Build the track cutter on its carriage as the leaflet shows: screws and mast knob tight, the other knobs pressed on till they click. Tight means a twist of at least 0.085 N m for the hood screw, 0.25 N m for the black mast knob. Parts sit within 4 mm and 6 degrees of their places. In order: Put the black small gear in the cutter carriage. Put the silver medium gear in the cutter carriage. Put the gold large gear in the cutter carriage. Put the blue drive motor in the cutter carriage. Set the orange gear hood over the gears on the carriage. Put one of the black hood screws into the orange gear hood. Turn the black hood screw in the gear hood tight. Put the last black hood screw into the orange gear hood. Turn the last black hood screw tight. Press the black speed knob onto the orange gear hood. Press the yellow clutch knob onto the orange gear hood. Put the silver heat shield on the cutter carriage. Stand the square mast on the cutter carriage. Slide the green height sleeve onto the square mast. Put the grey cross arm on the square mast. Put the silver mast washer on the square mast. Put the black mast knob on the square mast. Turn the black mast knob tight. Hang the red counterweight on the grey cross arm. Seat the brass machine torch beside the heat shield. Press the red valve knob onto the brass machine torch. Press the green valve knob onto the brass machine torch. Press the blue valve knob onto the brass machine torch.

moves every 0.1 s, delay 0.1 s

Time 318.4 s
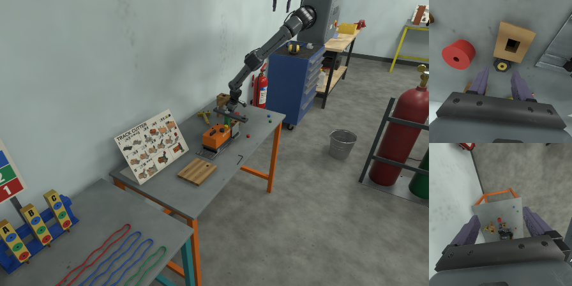C535 R622590809500600500584500445094e697512826 L525758710482598511452500412049e557633657

L500506500
L500511500
L500515499
L500516499
L500515499
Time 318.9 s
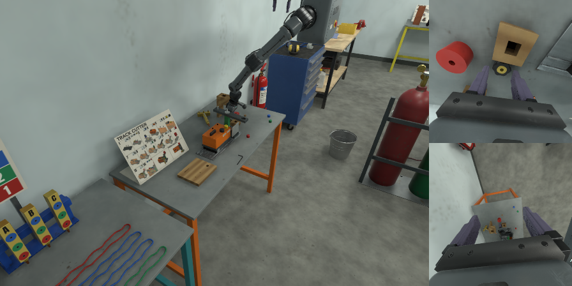C535 R622590809500600500584500445094e697512826 L525763710482598511452500412049e559636660

L500511500
L500507499
hold
hold
L500500500500500500460
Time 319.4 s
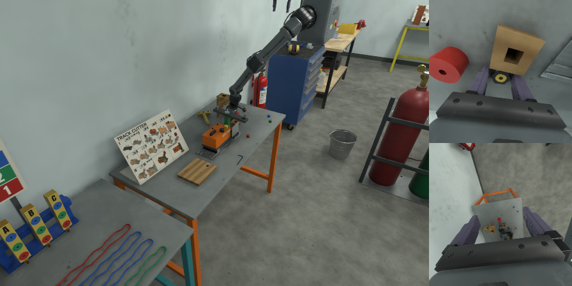C535 R622590809500600500584500445094e697512826 L525768710482598511452500412049e562639664

L500500500500500500460
L500500500500500500460
hold
L500500500500500500462
hold
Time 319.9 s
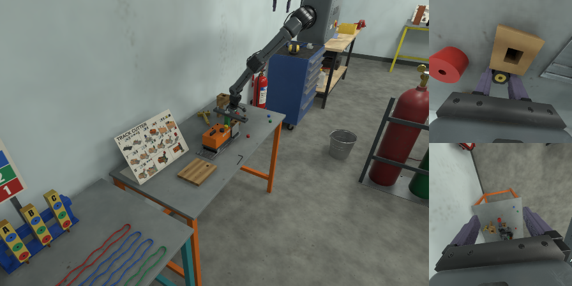C535 R622590809500600500584500445094e697512826 L525768710482598510452500412036e562639664

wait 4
L500496500
L500490500
L499480500e490486485
L499471500e487481480
L499464500e487478476
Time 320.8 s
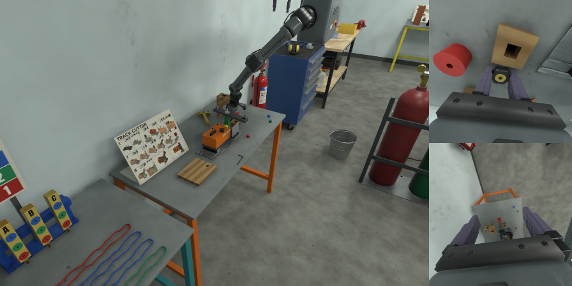C535 R622590809500600500584500445094e697512826 L525762710481598511452500412036e560636660

L500460499e488477474
L499459495500498500500e490476473
L498460488500496499500
L497463478500494499500
L496465470500492500500
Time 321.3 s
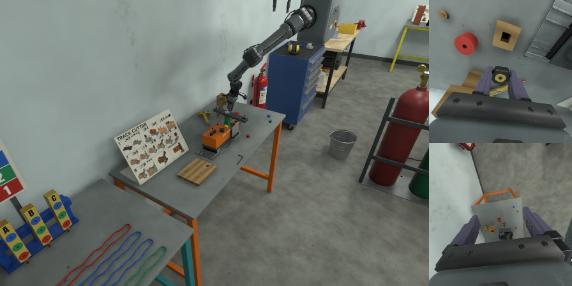C535 R622590809500600500584500445094e697512826 L525740706481598510455501410036e554623646

L495466463500491500500
L493467458500490500500
L493468457500489500500
L494468457500489499500
L495467457500489499500
